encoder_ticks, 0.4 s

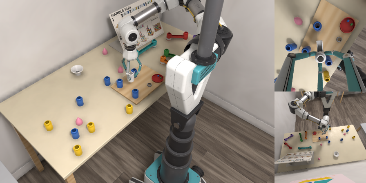R joints 99 40 -115 108 -91 69 70, 445 -112 875, 1 0 -100, -100 5 -1, 31, tips 0 -21 198, 19 11 199, -19 10 199. Torso joints 377. Base. Camera -320 688 1873, 47 -52 -71, -75 -67 0
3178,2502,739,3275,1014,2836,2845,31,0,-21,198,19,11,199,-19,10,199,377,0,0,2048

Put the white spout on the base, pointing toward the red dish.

3192,2668,684,3395,951,2826,3111,15,0,-12,196,4,2,194,-5,4,195,377,0,0,2048
